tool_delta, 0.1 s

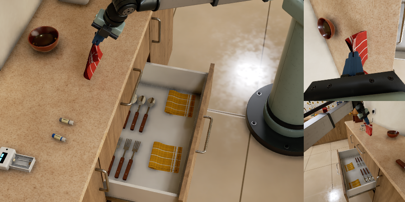R -203 1167 1200, -49 86 13, 84 50 -21, 2. Camera 1770, -1 78 62, 100 1 0

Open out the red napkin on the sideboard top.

R500500500500500500498
